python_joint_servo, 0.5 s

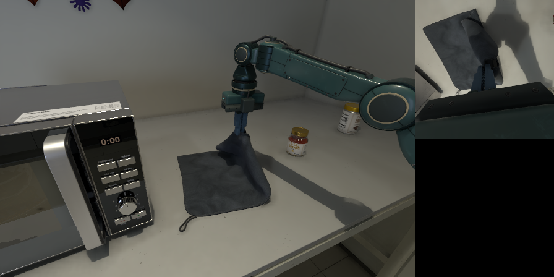R joints -15 45 40 -12 94 37, 571 162 151, 4 0 -100, -18 -98 0, 4. Camera 104 465 406, 82 -35 -46, -39 -92 0
arm.servo_j([-0.260, 0.777, 0.699, -0.204, 1.634, 0.645])
arm.gripper.move(0.004)

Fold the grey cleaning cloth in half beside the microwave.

arm.servo_j([-0.298, 0.903, 0.567, -0.708, 1.620, 1.184])
arm.gripper.move(0.000)
